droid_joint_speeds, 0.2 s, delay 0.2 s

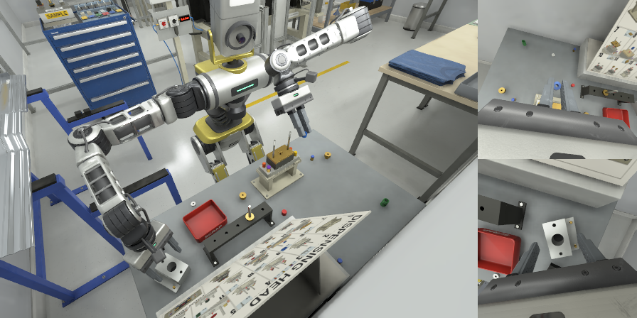R joints 100 88 -104 93 -84 73 -25, 413 -489 73, 22 13 -97, 48 -88 0, 74. L joints 127 19 -94 123 -97 87 104, 391 15 267, 67 -1 -74, -1 -100 0, 14. Torso joints 339. Base. Camera 722 -428 714, -58 36 -73, 57 82 -5

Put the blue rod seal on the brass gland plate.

[0.00, 0.00, 0.00, 0.01, 0.00, 0.00, 0.00, 0.33, 0.01, -0.34, -0.03, 0.22, -0.01, -0.02, 0.56, 1.00, 0.000, 0.000, 0.000, 0.00]
